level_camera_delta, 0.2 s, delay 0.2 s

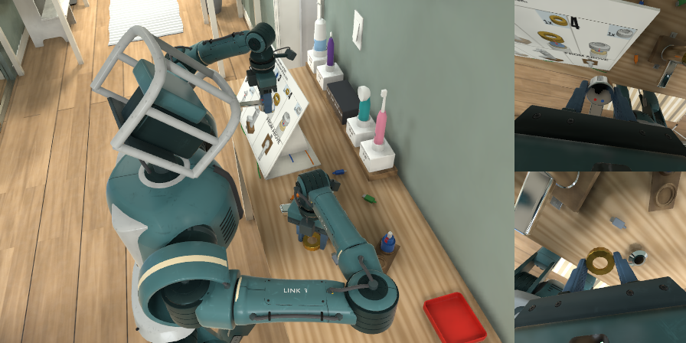R 57 947 674, -1 100 1, 89 1 -46, 48. L -44 798 1052, -1 100 0, 22 0 -98, 44. Base. Camera 1062, -6 71 70, 100 9 0

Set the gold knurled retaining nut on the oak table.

R496561492500500500490 L500500500500500500490 B500500500
